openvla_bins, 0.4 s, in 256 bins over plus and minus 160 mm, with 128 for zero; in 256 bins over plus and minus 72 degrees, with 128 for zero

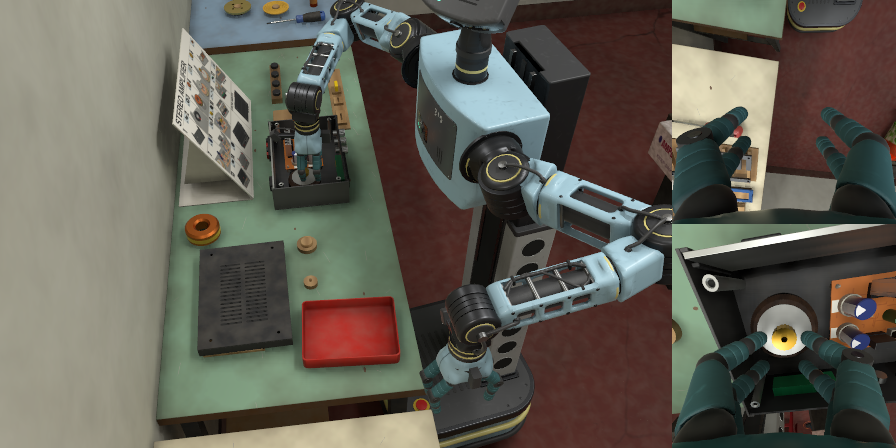R -63 -136 1692, 4 68 73, 2 -73 68, 34, tips 18 -25 131, 19 25 131, -19 25 131, -19 -25 131. L 208 283 1136, 4 69 73, 97 -21 14, 76, tips 19 46 131, 19 -46 131, -19 -46 131, -19 46 132. Base. Camera 2030, -4 -68 -73

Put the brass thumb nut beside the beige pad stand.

128 129 129 128 128 128 59 128 131 128 128 124 128 128 124 128 128 132 128 128 128 128 128 128 128 172 128 128 128 128 128 128 128 128 128 128 128 128 128 128 128
